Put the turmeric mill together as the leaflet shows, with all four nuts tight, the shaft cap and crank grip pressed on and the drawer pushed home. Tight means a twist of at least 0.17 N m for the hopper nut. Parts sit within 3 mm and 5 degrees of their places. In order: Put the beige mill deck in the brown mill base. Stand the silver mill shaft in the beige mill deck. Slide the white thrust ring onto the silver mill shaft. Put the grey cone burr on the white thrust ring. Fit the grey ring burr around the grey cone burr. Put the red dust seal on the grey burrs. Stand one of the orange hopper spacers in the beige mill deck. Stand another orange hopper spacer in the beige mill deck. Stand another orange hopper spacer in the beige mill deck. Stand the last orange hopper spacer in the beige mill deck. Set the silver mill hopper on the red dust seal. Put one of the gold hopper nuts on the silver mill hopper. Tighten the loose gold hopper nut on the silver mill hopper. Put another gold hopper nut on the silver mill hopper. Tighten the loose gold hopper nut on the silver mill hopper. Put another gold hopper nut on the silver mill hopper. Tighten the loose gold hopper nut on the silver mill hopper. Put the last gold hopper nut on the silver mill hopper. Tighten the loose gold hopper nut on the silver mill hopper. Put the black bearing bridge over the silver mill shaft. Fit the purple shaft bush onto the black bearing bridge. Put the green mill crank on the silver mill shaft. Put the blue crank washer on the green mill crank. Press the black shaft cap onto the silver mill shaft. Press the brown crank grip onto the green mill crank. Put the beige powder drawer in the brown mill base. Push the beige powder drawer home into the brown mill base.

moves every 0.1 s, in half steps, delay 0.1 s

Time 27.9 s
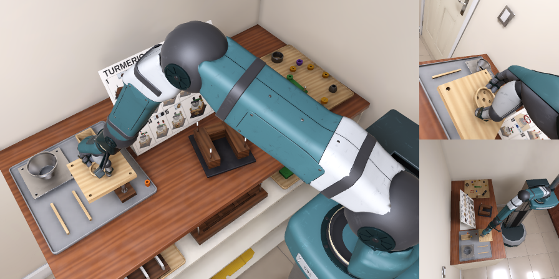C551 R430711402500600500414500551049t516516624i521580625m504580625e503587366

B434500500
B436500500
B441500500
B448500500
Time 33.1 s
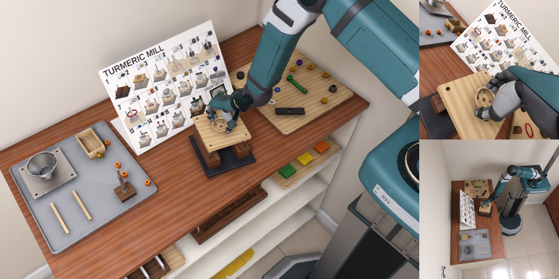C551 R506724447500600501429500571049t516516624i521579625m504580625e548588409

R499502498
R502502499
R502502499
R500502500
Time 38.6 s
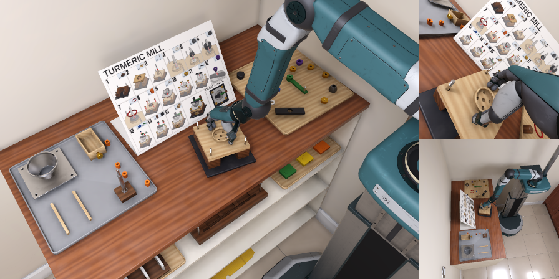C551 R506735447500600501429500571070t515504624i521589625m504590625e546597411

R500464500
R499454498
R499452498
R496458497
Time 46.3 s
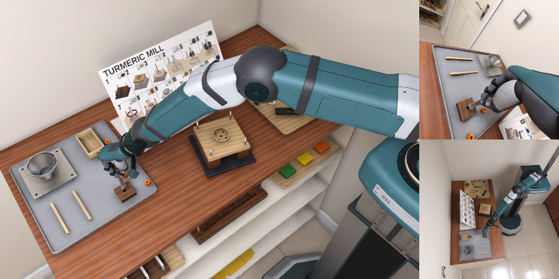C551 R433724403500600500405500530000t516539624i522549624m503557625e522609378

R501460502
R500460500
R500466500
R502474499
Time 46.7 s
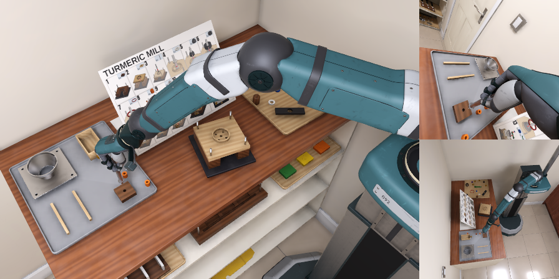C551 R433716403499600500405500530000t516539624i522548624m503557625e523603378

R500480500
hold
R500496500
hold
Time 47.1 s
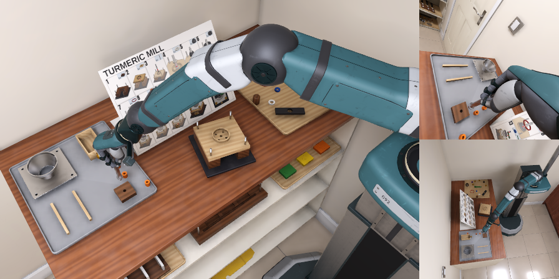C551 R433713403500600500405500530000t516539624i522548624m503557625e524601378

hold
hold
R505496502
R512494505
R519490511500502500500
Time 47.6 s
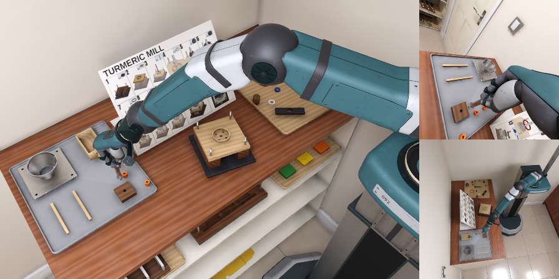C551 R433712403500600500405500530000t516539624i522548624m503557625e524599378

R528486515500504500500
R538480519500506500500
R546476524500506500500t500515495m501491496
R555476531500508500500
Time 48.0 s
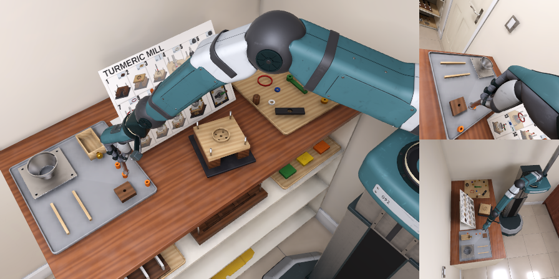C551 R440709406499600500406499534000t516539624i522548624m503557625e527592380

R562478536500508500500
R564482540499510498500
R565488541499510498500
R567496541500512500500
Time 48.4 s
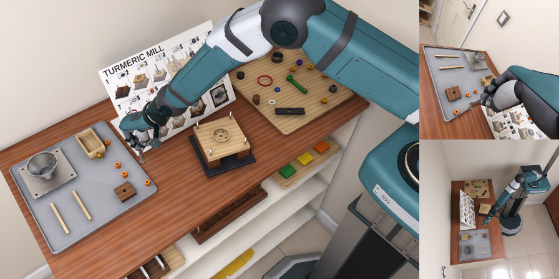C551 R453705414499600500408499540000t516539624i522548624m504557626e533583384

R568500542500512500500
R568500542499512498500t500515494m501490495
R566500543499512498500
R567500545500512500500
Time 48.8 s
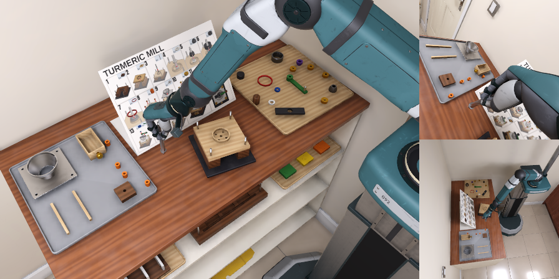C551 R467705422499600500412499548000t516539624i522548624m504557625e538578389

R567500545500512500500
R568500542500514500500
R568500542500514500500
R568500542500514500500
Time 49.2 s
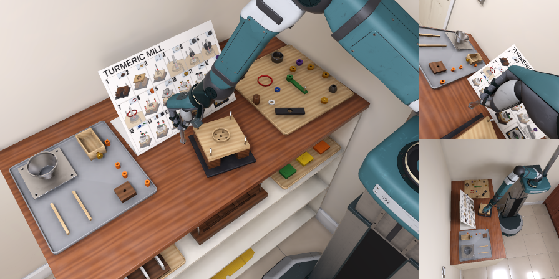C551 R481705431499600500418499557000t516540624i522548624m504557625e544575394

R568500542499514498500
R566502543499514498500
R563504542500514500500
R557510539500512500500
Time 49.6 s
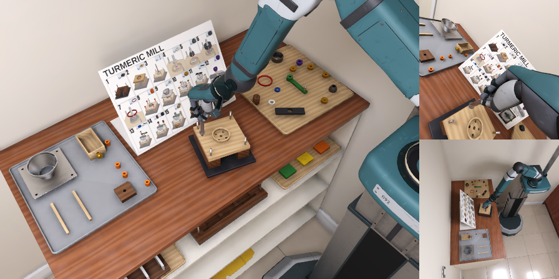C551 R495705440500600500424500565000t516540624i522548624m504557625e549573400

R549518532500510500500
R536528523500508500500
R523534515500506500500
R516532510
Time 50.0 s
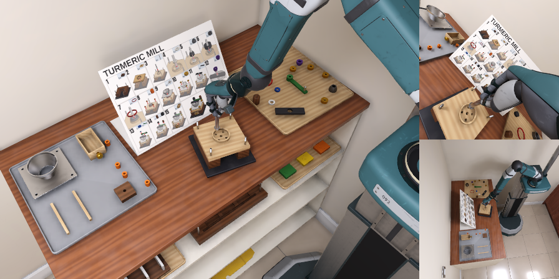C551 R504710445499600500429500571000t515540624i522548624m504557625e551577404

R511524508
R507518505500502500500
R504512503
hold
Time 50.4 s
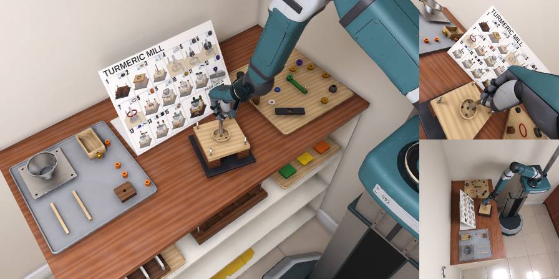C551 R506715447500600500430500572000t515540624i522548624m504557625e550580407

Rt499514495m501489495
hold
hold
hold
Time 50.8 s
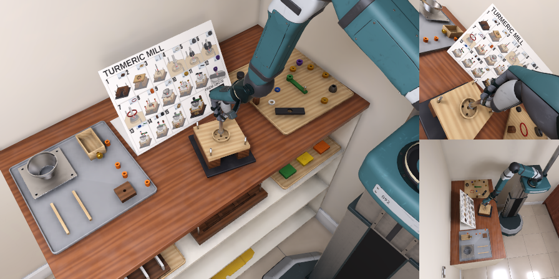C551 R506715447500600500430500572000t515539624i522548624m504557625e550580407

R503502501
R503504501
R503506501
hold
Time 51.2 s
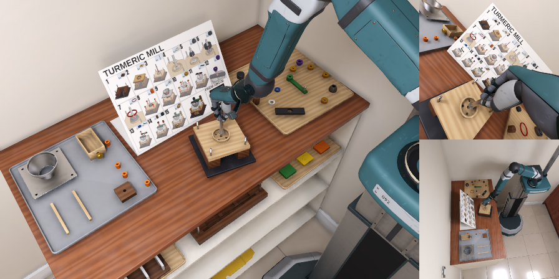C551 R506716447500600500430500572000t515539624i522548624m504557626e550581407

R500504500
R500504500
R500504500
R500504500
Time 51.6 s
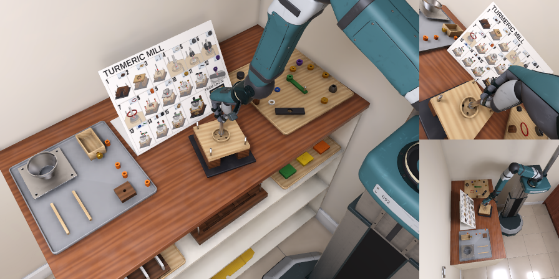C551 R506717447500600500430500572000t515539624i522548624m504557626e550582407

hold
R500502500
R500502500
R500502500
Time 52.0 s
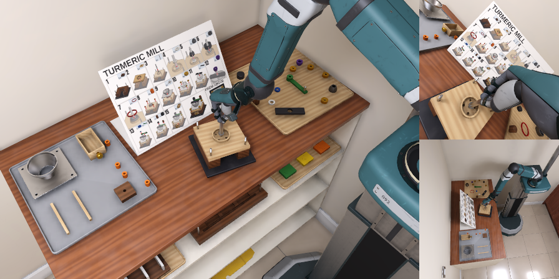C551 R506718447500600500430500572000t515539624i522548624m504557626e550582408

R500502500
R500504500
hold
R500502500
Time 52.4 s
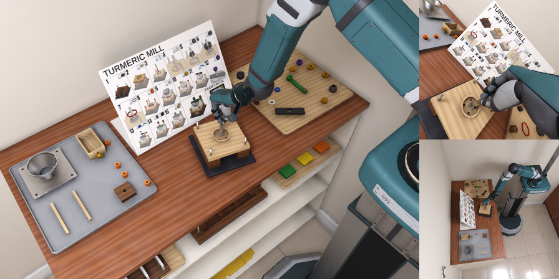C551 R506719447500600500430500572000t515539624i522547624m504557625e549583408

R502502499
R502504499
R500504500
R500506500
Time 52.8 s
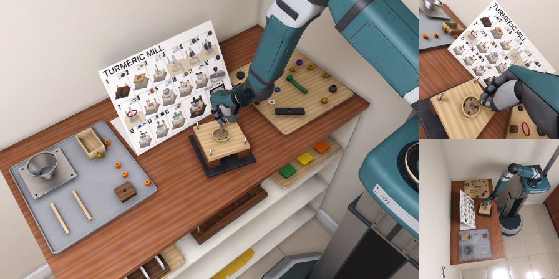C551 R506719447500600500430500572000t515539624i522547624m504557625e549584408

R502506499
R502506499
R500504500
R500504500
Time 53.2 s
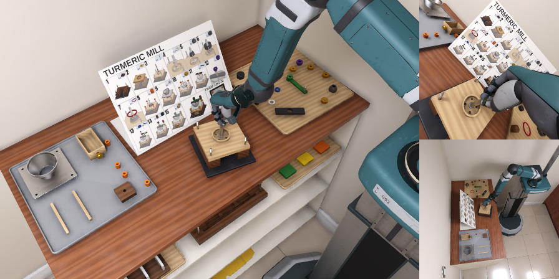C551 R506721447500600500430500572000t515539624i522547624m504557625e549585409

hold
R500504500
R500500500
hold
hold
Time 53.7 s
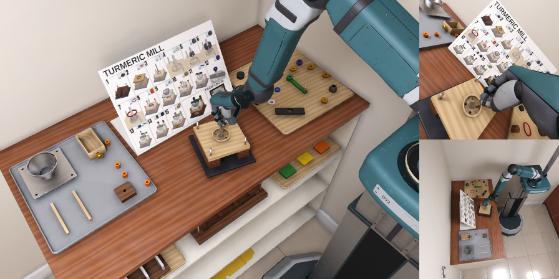C551 R506721447500600500430500572000t515539624i522547624m504557625e549585409

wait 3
Rt500507497i499496498m500494497
Rt500499500i500499500m500499500
Rt500498500i500502500m500502500
Rt500496500i501505500m500505500
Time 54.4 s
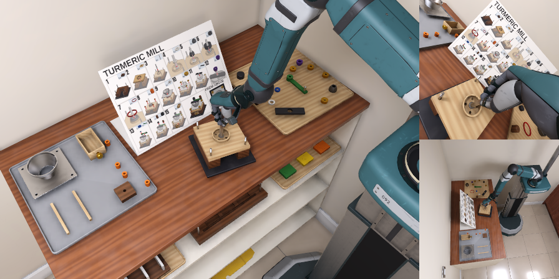C551 R506721447500600500430500572001t515537624i522548624m504558626e549585409

Rt500492500i501509500m500508500
Ri500517502m501509499
Ri499517501m501508499
Ri498512501m501503499
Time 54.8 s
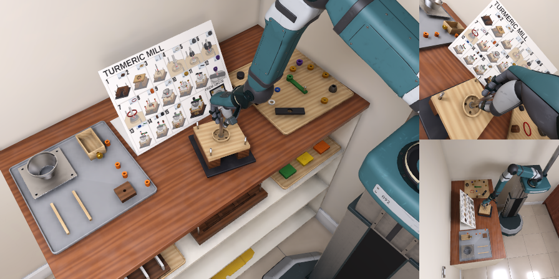C551 R506721447500600500430500572020t515530624i522563625m504567625e549585409

Ri499503500m500498500
Ri499498500
Rt500493500i500504500m499503500
Rm500505500
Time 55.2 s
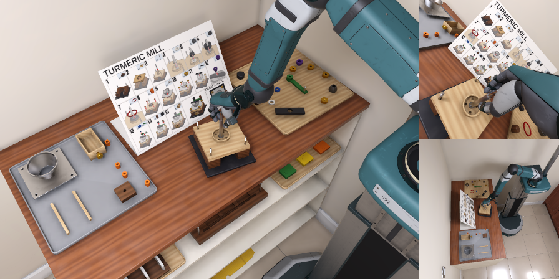C551 R506721447500600500430500572023t515528624i521566625m504566625e549585409

hold
hold
R500498500t500498500i500502500m500502500
R500494500
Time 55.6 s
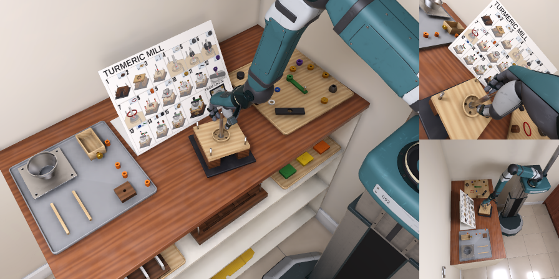C551 R506721447500600500430500572034t515522624i521571625m504571625e549585409

R500486500
R500476500
R500464500
R500452500
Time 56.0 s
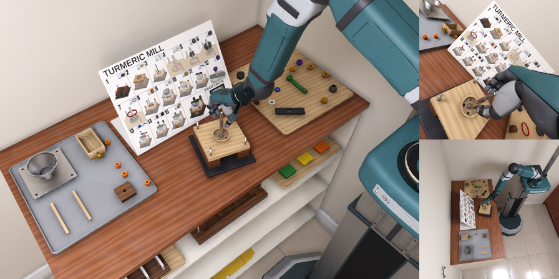C551 R506716447500600500430499572036t515521624i521573625m504573625e550581407

R500448500
R500450500
R500458500
R500470500
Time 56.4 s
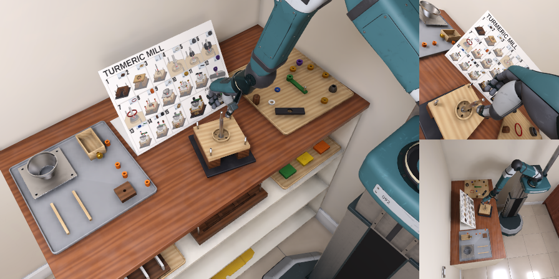C551 R506706447500600500430499572036t515521624i521573625m504573625e554572403

R500482500
hold
hold
hold
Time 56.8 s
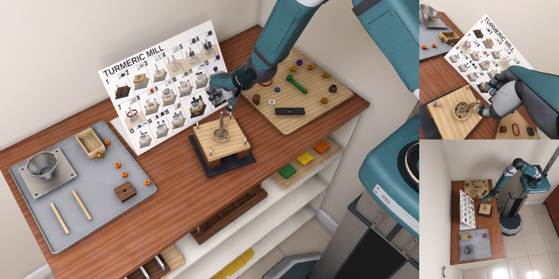C551 R506703447500600500430500572036t515521624i521573625m504573625e555571403

B496500500
B483500500
B469500500
B463500500
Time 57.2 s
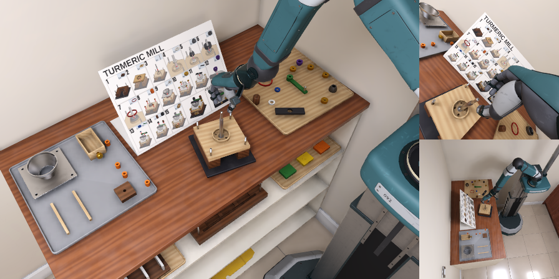C551 R511703451500600501430500572036t515521624i521573625m504573625e560571407

B468500500
B482500500
B495500495
B501500485
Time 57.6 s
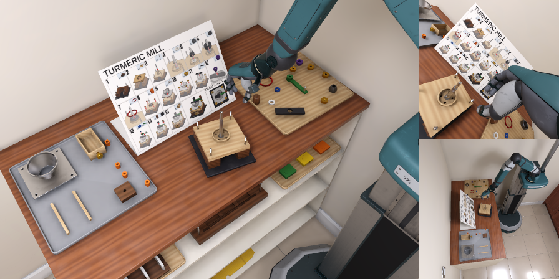C551 R519703458500600500431500572036t515521624i521573625m504573625e567571413

B501500471
R505500506 B500500458
R504500504 B500500446
R500500500 B500500438
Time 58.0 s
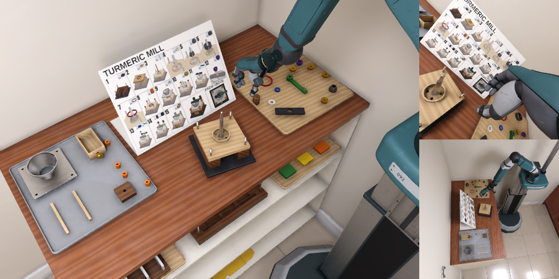C551 R529703470500600500439500580036t515521624i521573625m504573625e572571419

B500500431
R500500500500500500500 B500500426
R504500503 B500500422
B500500422
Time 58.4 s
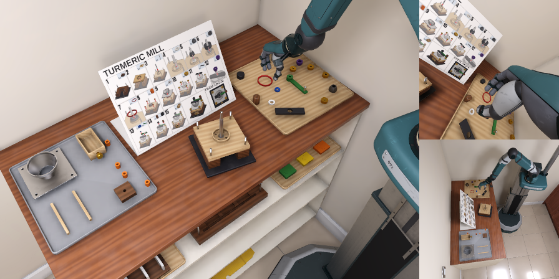C551 R552704488500600500458500591036t515521624i521573625m504573625e583571430

B500500424
B500500429
B500500436
B500500445
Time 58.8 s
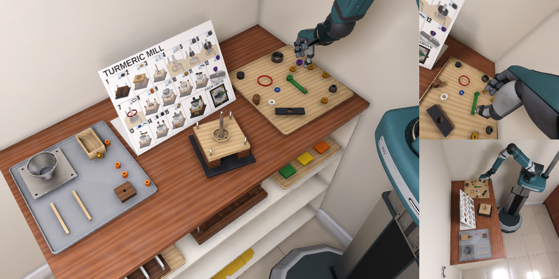C551 R578704501500600500478500598036t515521624i521573625m504573625e596571438

B500500456
R499498498 B500500468
B500500480
R499500498
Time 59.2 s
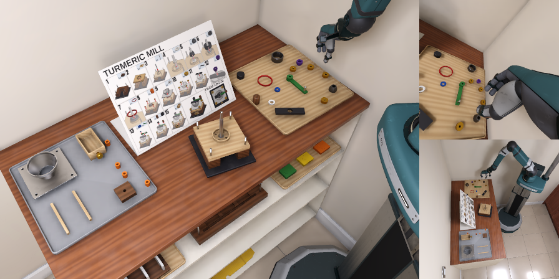C551 R592703505500600500488500599036t515521624i521573625m504573625e603571440

R497500499
hold
R500500500
hold
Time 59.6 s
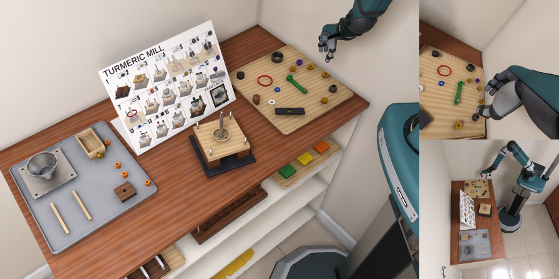C551 R592703505500600500488500599036t515521624i521573625m504573625e603571440

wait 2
Rt500498500i499503501m500498500
Rt500490502i498512503m500486492
Rt500479501i496523501m501473473
Rt500475500i495525499m502473461
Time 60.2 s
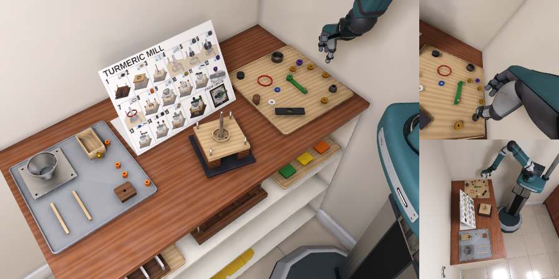C551 R592703505500600500488500599044t515512626i519585628m504558616e603571440

Rt501476497i496521496m502486463
Rt500484497m501498477
Rm500500488
Rm500499494
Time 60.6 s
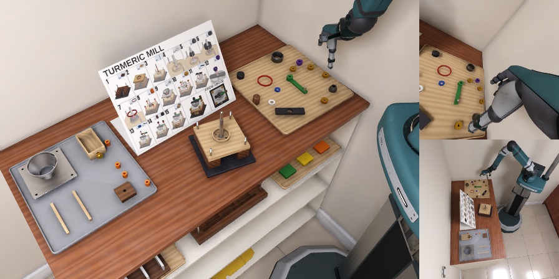C551 R592703505500600500488500599071t515489623i516605624m506545578e603571440

hold
Rm500500498
R500502500
R500510500e500510500
R500524500e500524500
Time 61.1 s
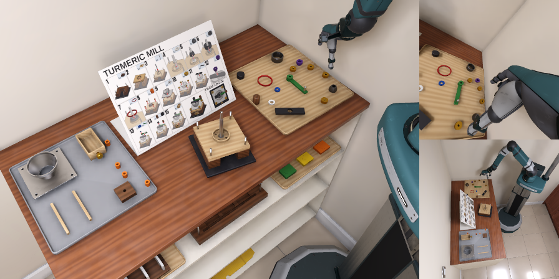C551 R592704505500600500488500599072t515488623i516606624m506544574e603572441

R500538500e500538500
R500548500e499546503
R500550500e500550504
R500548500e499546503
